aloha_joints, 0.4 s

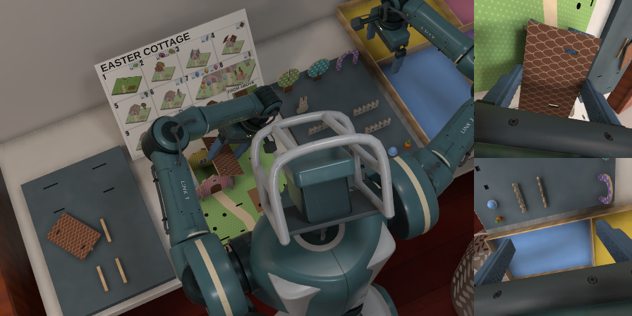R joints 108 70 -96 91 -83 101 -68, 450 -420 246, 0 0 -100, 100 0 0, 110. L joints 101 -4 -116 82 -80 100 -99, 421 41 114, 0 57 -82, -1 82 57, 78. Torso joints 380. Base. Camera -360 291 1614, 45 -16 -88, -41 -91 -4
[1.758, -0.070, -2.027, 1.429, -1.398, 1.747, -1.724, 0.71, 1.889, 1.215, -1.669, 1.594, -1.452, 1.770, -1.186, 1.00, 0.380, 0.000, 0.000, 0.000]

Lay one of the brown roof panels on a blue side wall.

[1.754, -0.051, -2.035, 1.468, -1.410, 1.732, -1.710, 0.62, 1.889, 1.215, -1.669, 1.593, -1.452, 1.770, -1.187, 1.00, 0.380, 0.000, 0.000, 0.000]
